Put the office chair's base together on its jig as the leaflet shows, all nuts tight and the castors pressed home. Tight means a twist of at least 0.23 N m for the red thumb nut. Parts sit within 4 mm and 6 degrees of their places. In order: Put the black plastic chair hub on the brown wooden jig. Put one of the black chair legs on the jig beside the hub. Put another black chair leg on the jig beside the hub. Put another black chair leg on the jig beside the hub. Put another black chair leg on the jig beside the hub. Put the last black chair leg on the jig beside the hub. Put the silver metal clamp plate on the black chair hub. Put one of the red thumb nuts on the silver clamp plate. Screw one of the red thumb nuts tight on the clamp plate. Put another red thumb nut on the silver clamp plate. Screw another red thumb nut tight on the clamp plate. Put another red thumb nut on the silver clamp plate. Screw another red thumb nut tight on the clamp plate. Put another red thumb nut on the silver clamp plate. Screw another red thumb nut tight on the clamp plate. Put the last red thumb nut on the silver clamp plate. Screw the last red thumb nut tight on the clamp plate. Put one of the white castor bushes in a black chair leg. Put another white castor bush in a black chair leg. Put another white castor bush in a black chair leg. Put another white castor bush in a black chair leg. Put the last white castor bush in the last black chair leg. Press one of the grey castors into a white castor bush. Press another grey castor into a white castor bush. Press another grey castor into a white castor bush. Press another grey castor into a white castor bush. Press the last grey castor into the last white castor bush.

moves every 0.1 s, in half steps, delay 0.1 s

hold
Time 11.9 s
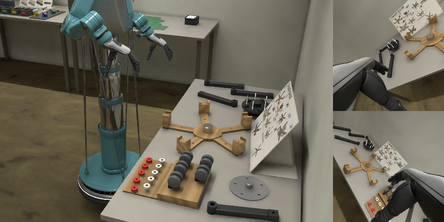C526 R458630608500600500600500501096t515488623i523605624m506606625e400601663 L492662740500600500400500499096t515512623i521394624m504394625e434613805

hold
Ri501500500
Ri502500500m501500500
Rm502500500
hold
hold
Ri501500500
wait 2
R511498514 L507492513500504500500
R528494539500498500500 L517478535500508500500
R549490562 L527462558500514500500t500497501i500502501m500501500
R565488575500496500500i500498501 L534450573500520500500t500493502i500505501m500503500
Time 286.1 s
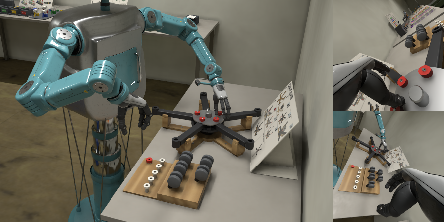C526 R478635503500600500577500564046t515516625i523577625m506577626e404616513 L567696647509596473470528591080t523496625i524401625m506401626e527620734

L530502517t493513498
L535500501t491508499
L530500486t491502500
L518500476t494498500
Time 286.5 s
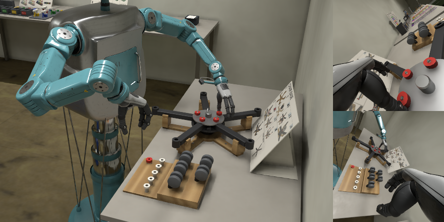C526 R478635503500600500577500564046t515516625i523577625m506577626e404616513 L574696649509596474469528591096t517513623i524401625m506401626e525622735

L505498471t496495501
L490500471t499495501e515496485
L479500476t502493502
L470498483t506492503
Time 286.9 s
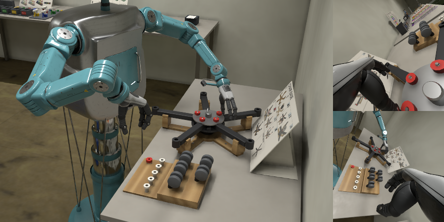C526 R479635504500600500577500564046t515516625i523577625m506577626e404616513 L574696644509596474470528591096t507511622i524401625m506401626e528624731

L463500497t510494503
L463502509t515497503
L470504526t518503501
L491504538t512508499
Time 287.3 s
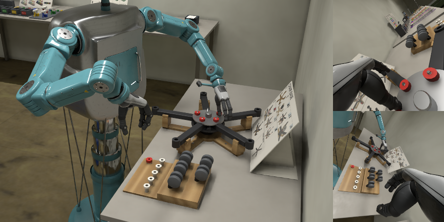C526 R478635503500600500577500564046t515516625i523577625m506577626e404615513 L568696643509596473471528591080t514496626i524401625m506401626e528621732

L508504539t506511498
L521504533t500511498
L530502517t496510498
L533502502t491507498
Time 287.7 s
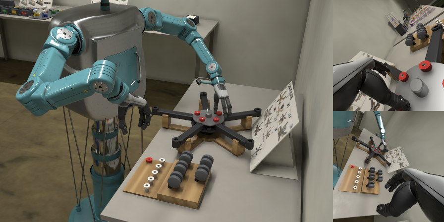C526 R478635503500600500577500564046t515516625i523577625m506577626e404615513 L570696650508596474469528591090t527506625i524401625m506401626e526620735

L530500488t490502499
L522500477
L508500470t492493502
L494500467t495492502
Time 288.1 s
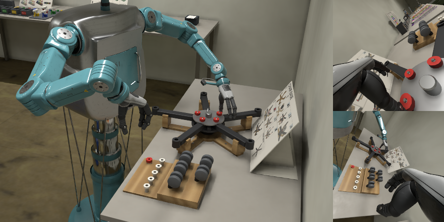C526 R478635504500600500577500564046t515516625i523577625m506577626e404615513 L575697647509596474470527591096t516514622i524401625m506401626e527623733

L478498472t499490502
L466498482t504489503
L461500497t510492503
L461502511t515497503
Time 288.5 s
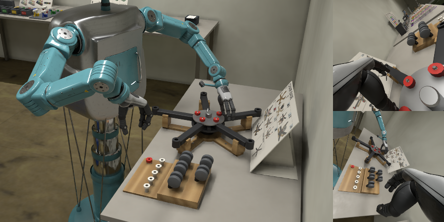C526 R479635503500600500577500564046t515516625i523577625m506577626e404615513 L572696642510596474471528591085t502501623i524401625m506401626e529623731

L473504528t516504501
L489504537t511508499
L507502535t505512498
L520502529t499512498
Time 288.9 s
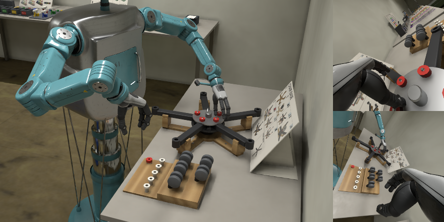C526 R478635503500600500577500564046t515516625i523577625m506577626e404615513 L567696647509596473470528591082t523498626i524401625m506401626e527620734

L529502515t495509498
L533500502t494505499
L532500488t493501500
L524502479t491497501
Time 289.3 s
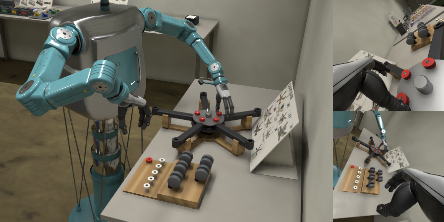C526 R478635503500600500577500564046t515516625i523577625m506577626e404615513 L573696649508596474469527591096t523513622i524401625m506401626e525622735

L513500481t491492502
L504500489t494489503
Lt498489503e506494497
Lt501491502
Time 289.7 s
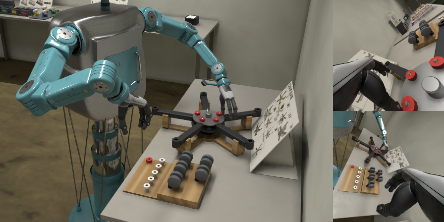C526 R478635503500600500577500564046t515516625i523577625m506577626e404615513 L575697646509596474470528591093t511508624i524401625m506401626e527624732

Lt502494501
Lt503497500
L500500498t503500500
L493500487t503501500
L488500478t504502500
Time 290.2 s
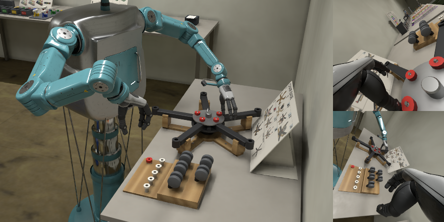C526 R478635503500600500577500564046t515516625i523577625m506577626e404615513 L575697646509596474470528591086t512502625i524401625m506401626e528624732

L477500478t505501500
L469502486t507502500
L466502502t508503500
L467504517t509506500
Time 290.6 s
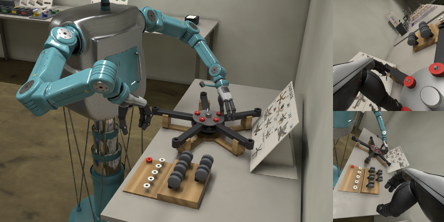C526 R479635503500600500577500564046t515516625i523577625m506577626e404615513 L572696642509596474470528591084t511500625i524401625m506401626e529623731

L475506527t509510499
L488504535t505512498
L506500531t500510498
L517500525t497507498
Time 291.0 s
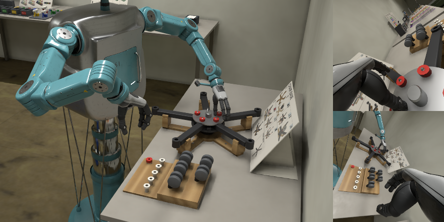C526 R478635503500600500577500564046t515516625i523577625m506577626e404615513 L567697646509596474470528591089t522505625i524401625m506401626e527620734

L517502523t495500500
L511498524t495497501i500503500m500502500
L498488521i500505500m500504500
L486476513502500502500i500507500m500507500
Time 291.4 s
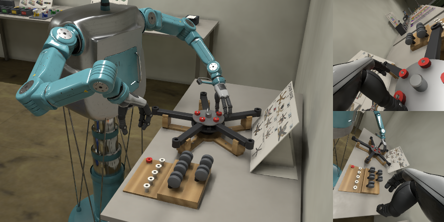C526 R478635503500600500577500564046t515516625i523577625m506577626e404615513 L570697652509596474470528591093t517509624i524402626m506401626e524620736

L484478511509500504500t499500500i500510500m500511500
L490488514517500505500t499496501i500500501m500500499
L495500515522500508500t500490501i500501500m500500499
L496508513524500510500t500497500i500504500m500504500
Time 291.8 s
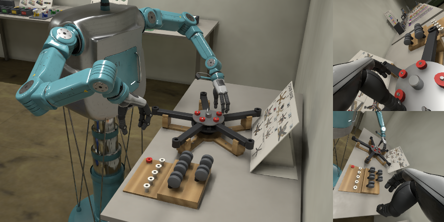C526 R478635503500600500577500564046t515516625i523577625m506577626e404615513 L568693655507598480469521593082t515507625i524410626m506410626e526613738

L498514511524500508500t500495499i500508499m500512500
L499516506522500506500t500493499i500510500m500512501
L500520502515500505500t500491499i500511500m500512500
L502522498509500502500t500490500i500511500m500505500
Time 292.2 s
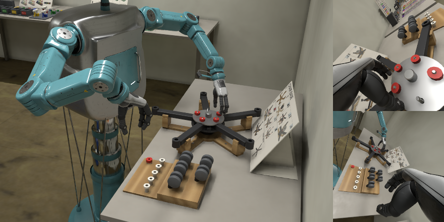C526 R478635503500600500577500564046t515516625i523577625m506577626e404615513 L567695658501600496469504595066t515498625i524417626m506418625e528613736

L501524496t500489500i500505500m500506500
L502520498t500489500i500504500m500504500
L500512500t500494500i500501500m500501500
Li500504499m500503499
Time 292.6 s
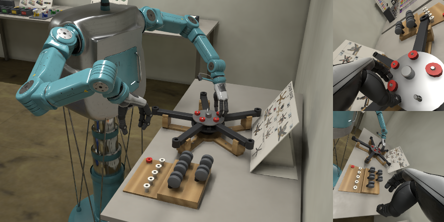C526 R478635503500600500577500564046t515516625i523577625m506577626e404615513 L567700658500600500469500595046t515487625i524426626m506425626e528617734

Lt500499500i500501500m500501500
L500500500m500501500
Lt500493499i500502500m500503500
Lt500497500i500499500m501500500
Lm500499500
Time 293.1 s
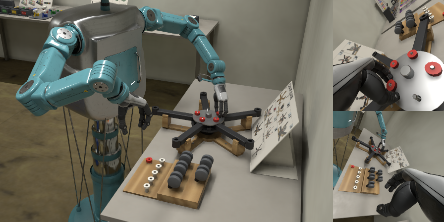C526 R478635503500600500577500564046t515516625i523577625m506577626e404615513 L567700658500600500469500595035t516479624i524429625m506429625e528617734

hold
L500500500500496500500
L500500500500476500500
L498500500500456500500e486510511
L500498498500446500500e476528513
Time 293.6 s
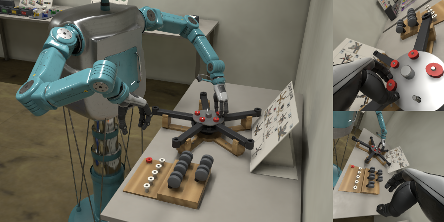C526 R478635503500600500577500564046t515516625i523577625m506577626e404615513 L567701658500600501462500593037t515479625i524428626m506427625e528617734

L500498498500432502500e465552509
L502498500500416500500
L505500503500404498500
L507498503500402498500
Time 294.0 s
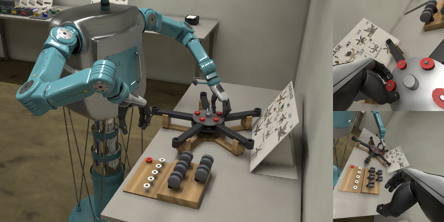C526 R478635503500600500577500564046t515516625i523577625m506577626e404615513 L567700658499600501423499564037t515479625i524428626m506427625e522626736

L504498501500426498500
L502500500502464498500
hold
hold
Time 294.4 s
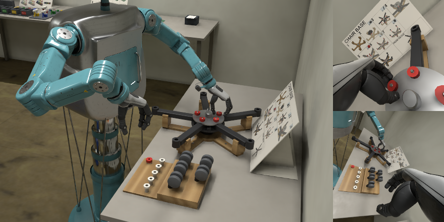C526 R478635503500600500577500564046t515516625i523577625m506577626e404615513 L568700658500600500402500518037t515479625i524428626m506427625e517639731

hold
hold
L500500498
L499500496t500497500i500503500m500503500
Lt500494500i500506500m500505500
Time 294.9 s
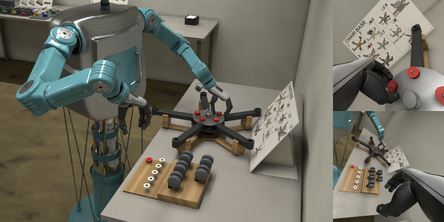C526 R478635503500600500577500564046t515516625i523577625m506577626e404615513 L568700658500600500402500518037t515479625i524428626m506427625e518639730

Lm500505500
Lt500495500i500506500m500505500
Lt500501500i500506500m500505500
Li500506500m500505500
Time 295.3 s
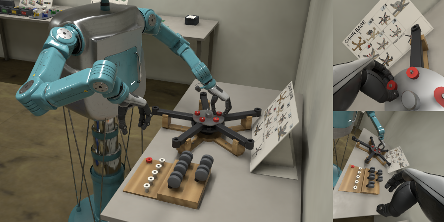C526 R478635503500600500577500564046t515516625i523577625m506577626e404615513 L568700657500600500402500518026t515475625i524435626m506434625e518639730

Li500506500m500505500
Li500501500m500505500
L498500500498506502500m500505500
L498502500500536502500t500493499i499505499m500502499
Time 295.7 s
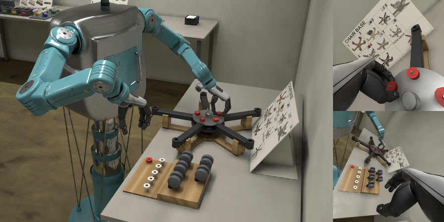C526 R478635503500600500577500564046t515516625i523577625m506577626e404615513 L568700657500600500402500519023t515477625i524439626m506439626e518639730

L498502498500568500500t501483496i498510497m500506496
L495502497500584500500t502474492i498515495m499510494
L497502496498586502500t502471490i497517494m499513494
L497500496498578502500t500475492i497515494m500511495
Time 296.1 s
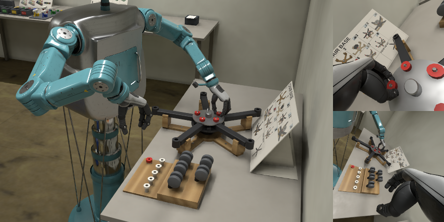C526 R478635504500600500577500564046t515516625i523577625m506577626e404615513 L568700657500600501422499562018t517473624i524440626m505440624e521629735

L497500496498568500500t499473491i497516494m500512495
L497500496498556500500m500511495
L498498498498532500500t496473490
L498500498500512500500t494473490
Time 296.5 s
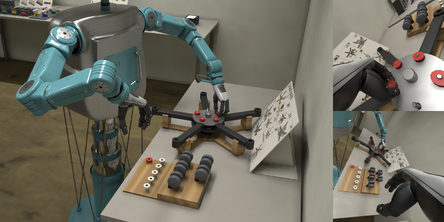C526 R478635503500600500577500564046t515516625i523577625m506577626e404615513 L568700657499600500456500590016t521473624i525441626m505442624e526621735

hold
hold
L498500498500526500500t492473490m501510496
L500500498500550500500
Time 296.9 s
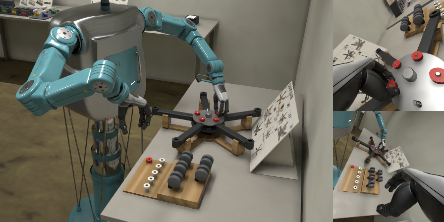C526 R478635503500600500577500564046t515516625i523577625m506577626e404615513 L568700657499600500459499591016t521472624i525441626m505442624e526621735

L500500498500542500500
Lt490473490
hold
hold
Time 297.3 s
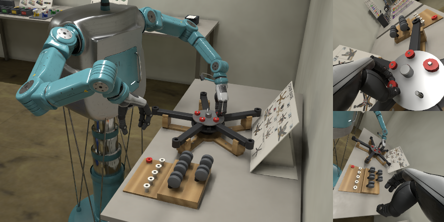C526 R478635503500600500577500564046t515516625i523577625m506577626e404615513 L567700657500600500481500598016t522473624i525441626m506442625e527622733

L500500498500530500500t488473489m500509496
L500500498500552500500
L500500498498542500500
Lt486473489m499508496
